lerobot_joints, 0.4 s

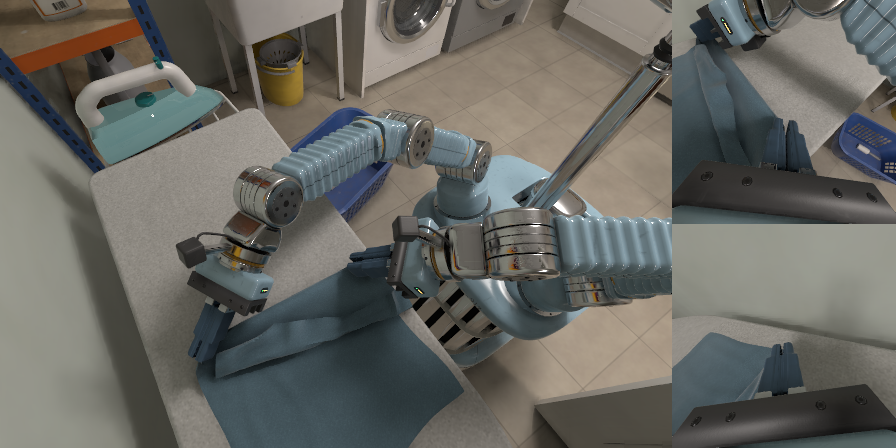R joints -19 46 -2 36 2 45 160, 781 -33 931, 76 44 -47, 48 -87 -4, 2. L joints -28 10 4 87 -2 44 158, 536 -18 934, 53 -57 -63, -74 -67 -3, 6. Torso joints 255. Camera 679 154 1424, -26 -44 -86, -84 54 -2
{"right_j1.pos": -19.3, "right_j2.pos": 45.6, "right_j3.pos": -2.3, "right_j4.pos": 35.7, "right_j5.pos": 2.4, "right_j6.pos": 44.9, "right_j7.pos": 159.9, "right_grip.pos": 3, "left_j1.pos": -28.1, "left_j2.pos": 10.4, "left_j3.pos": 4.4, "left_j4.pos": 87.3, "left_j5.pos": -2.4, "left_j6.pos": 43.7, "left_j7.pos": 158.3, "left_grip.pos": 7, "t1.pos": 254.8}

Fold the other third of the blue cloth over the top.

{"right_j1.pos": -20.5, "right_j2.pos": 43.8, "right_j3.pos": -0.3, "right_j4.pos": 34.2, "right_j5.pos": 4.5, "right_j6.pos": 37.6, "right_j7.pos": 158.6, "right_grip.pos": 3, "left_j1.pos": -26.3, "left_j2.pos": 10.5, "left_j3.pos": 5.8, "left_j4.pos": 75.3, "left_j5.pos": 3.0, "left_j6.pos": 54.0, "left_j7.pos": 152.4, "left_grip.pos": 6, "t1.pos": 254.9}
